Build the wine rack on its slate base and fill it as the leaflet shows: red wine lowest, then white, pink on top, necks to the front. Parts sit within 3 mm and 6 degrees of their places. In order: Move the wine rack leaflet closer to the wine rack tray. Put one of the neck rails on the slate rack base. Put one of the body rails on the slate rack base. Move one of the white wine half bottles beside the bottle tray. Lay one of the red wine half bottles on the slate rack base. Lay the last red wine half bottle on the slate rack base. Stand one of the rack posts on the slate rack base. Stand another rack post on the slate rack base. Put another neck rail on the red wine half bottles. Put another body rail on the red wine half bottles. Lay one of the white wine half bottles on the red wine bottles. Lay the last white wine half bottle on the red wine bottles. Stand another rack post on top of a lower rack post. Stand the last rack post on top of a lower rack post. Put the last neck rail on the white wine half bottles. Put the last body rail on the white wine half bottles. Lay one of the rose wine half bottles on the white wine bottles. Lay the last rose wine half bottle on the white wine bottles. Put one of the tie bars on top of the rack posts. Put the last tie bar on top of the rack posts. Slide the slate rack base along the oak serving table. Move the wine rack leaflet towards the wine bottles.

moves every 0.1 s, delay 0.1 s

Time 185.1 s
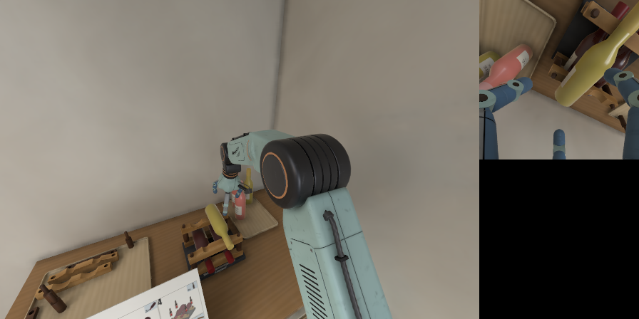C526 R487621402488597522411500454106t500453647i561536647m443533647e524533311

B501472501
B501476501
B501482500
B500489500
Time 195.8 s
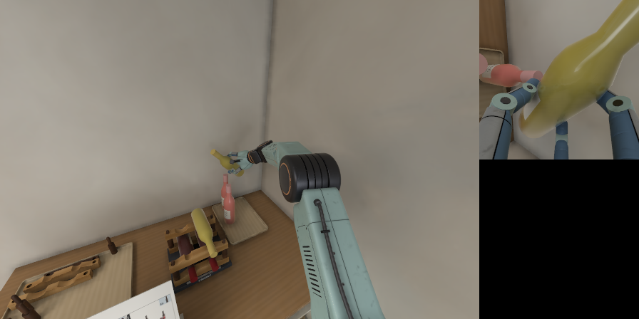C526 R490605451439556557512436576067t500463654i528526651m461528652e535549331

R483479475509486481500
R482482475508486482500
R482485474508486482500
R482487473508485481500
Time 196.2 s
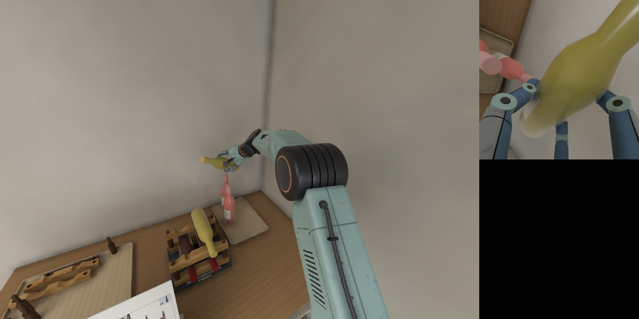C526 R482597440445564553477427565066t500463654i528525651m461528652e531541322

R482489472507485482500
R480492471507484482500
R479496470506484482500
R479500470506484482500
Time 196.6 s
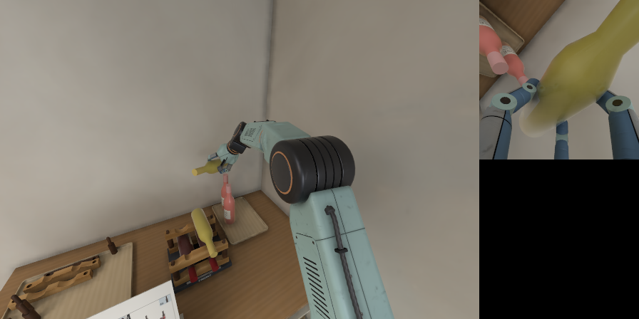C526 R475593430452571550448430549066t500462654i528525651m461528652e527535314

R480502470505483483500
R480505470504482482500
R479508470504482482500
R478512470503482483500
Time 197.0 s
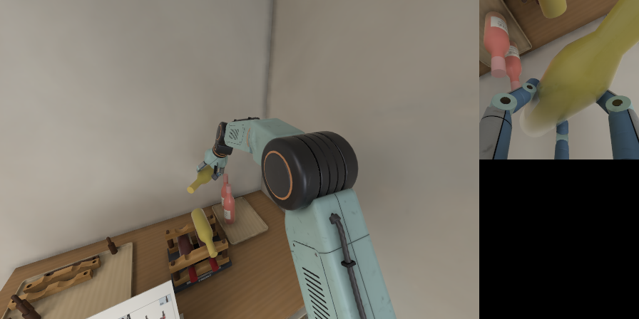C526 R465595415461580545419447524066t500463654i528525651m462528652e523531307

R478515469503482483500
R479519470502482484500
R479523471501482484500
R478529471500482484500
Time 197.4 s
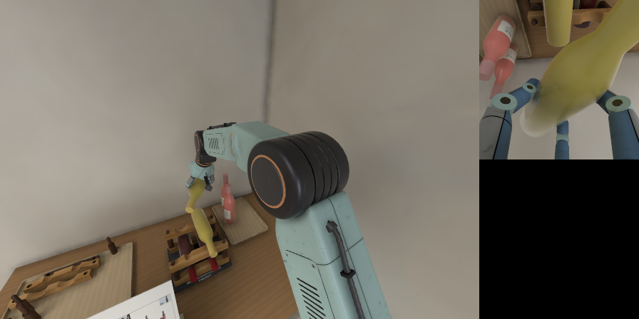C526 R457601404470586541406466500066t500463654i528525651m462529652e518531304

R478534469499482485500
R478539469499483487500
R479541471500484490500
R483541475500487493500
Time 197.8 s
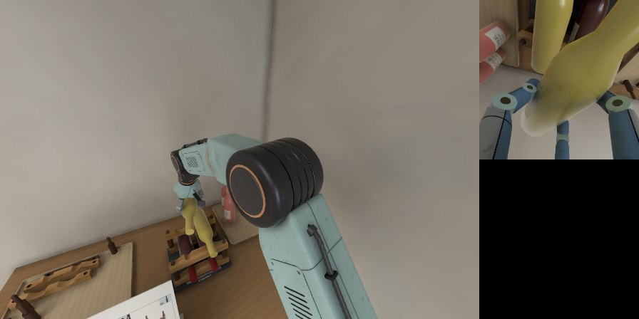C526 R448616391480592534404489474066t500463654i528525651m462529652e510533303

R488537480501491495500
R492531487501494497500
R496525492500496499500
R499517496500498499500
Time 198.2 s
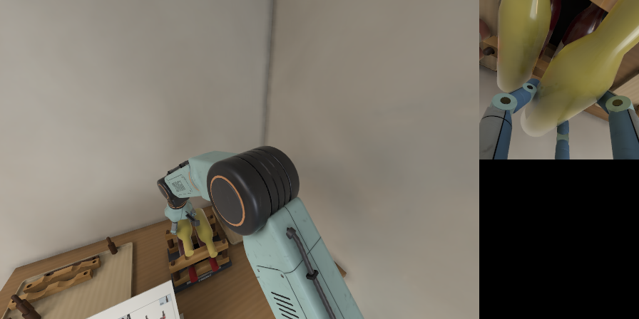C526 R441634381484593532409499458066t500463654i528525651m462529652e504537304

R501509499500499500500
R501503499
hold
hold
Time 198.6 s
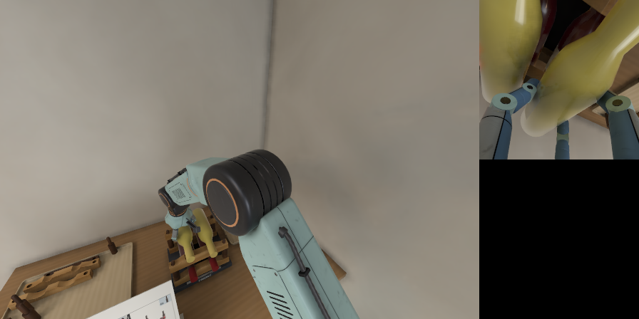C526 R440641380484593532411499455066t500463654i528525651m463529652e503539306

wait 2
R500502499501500500500
R500506499
R500509499501500500500
R500509499
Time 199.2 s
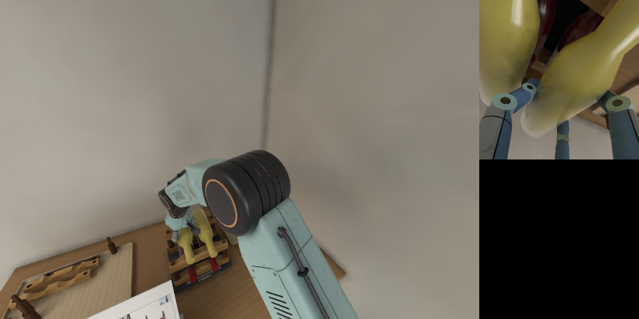C526 R440643380484593532411500455065t500463654i528525651m463529652e502539306

R500508498
R500506499
R501504499
hold
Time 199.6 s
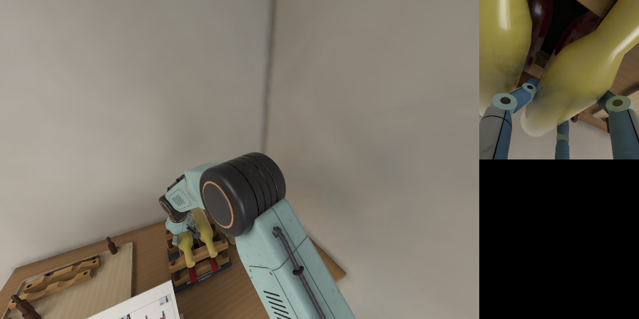C526 R440647379483593533411500455065t500463654i528525651m463529652e501541307

R501500499
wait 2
Rt500487498i520511500m485509499
Rt500489496i522509500m479510497
Rt500490496i523508500m478509497
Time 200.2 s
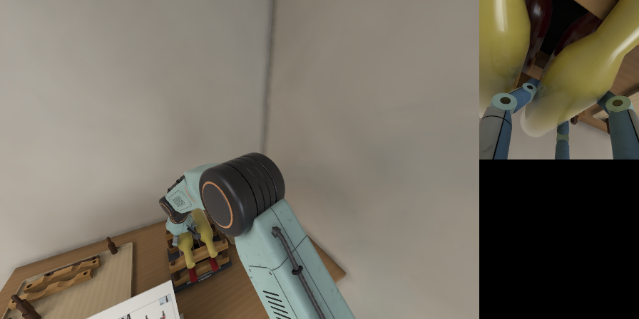C526 R440648379483593533411500455067t500463654i529526651m462530652e501541307

R500501501t500489495i520507497m486504496
Ri513504496m497498498
Rt500498498i508501496m500497499
Rt500503499i503499497m502496499
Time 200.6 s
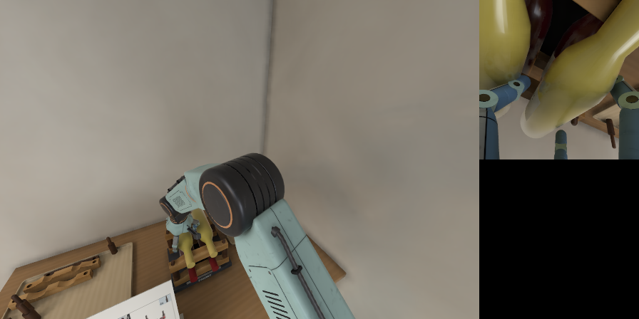C526 R440648380483593533411500455108t500449648i556535650m441537649e501541307

Rt500505499m504496499
Rt500503499i500499499
Rm503498499
Rm501499499
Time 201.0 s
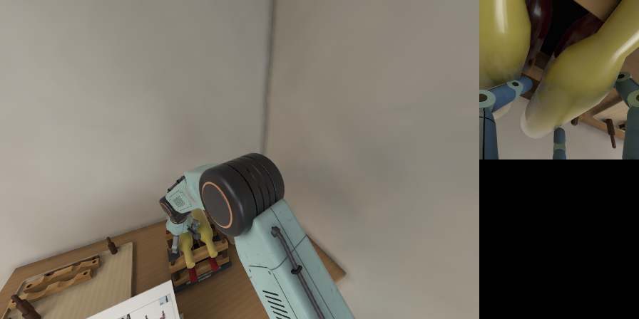C526 R440648380483593533411500455103t500453647i558534647m445532648e501541307

hold
R500499499
R501494498
R502488496
R504479493
R504473489
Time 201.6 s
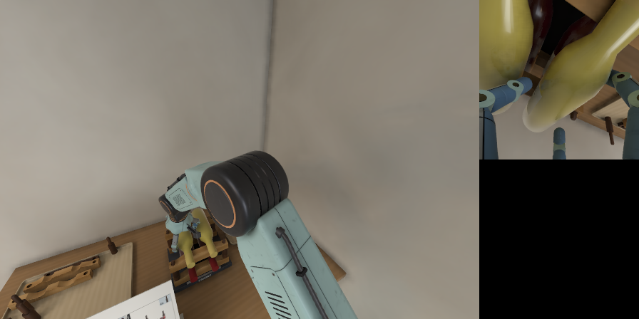C526 R441645379483593533411500455102t500453646i558534647m447531647e502539306

R497474487501495499500
R487480486501489498500
R475490486502482497500
R467498485503475495500
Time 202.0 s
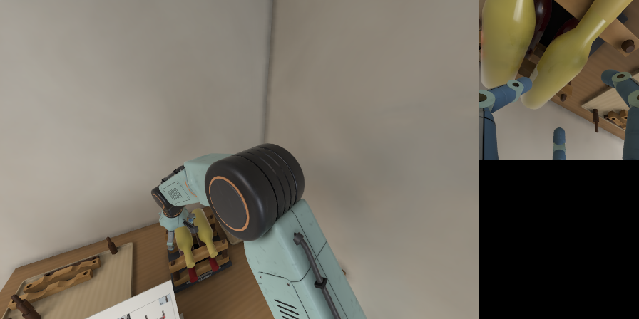C526 R439635373482593533415501448102t500453646i558534647m447531647e505534300

R461503485504471495500
R459504484504469495500
R458505484505468496500
R459505485506468497500
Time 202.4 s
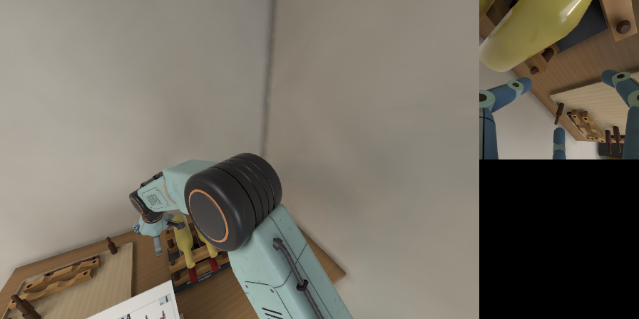C526 R421635366476593528448512415102t500453646i558534647m447531647e498538300

R459505485506468497500
R461505485506471497500
R463507485506474498500
R467510487505479499500
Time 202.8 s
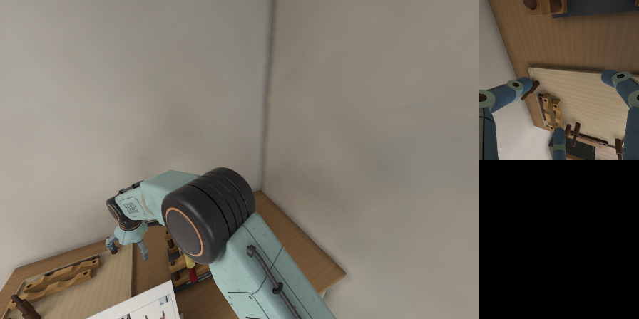C526 R403638359468592524492522403102t500453646i558534647m447531647e490544300

R476515491504486499500
R485518495502493500500
R492516497501497500500
R497510499
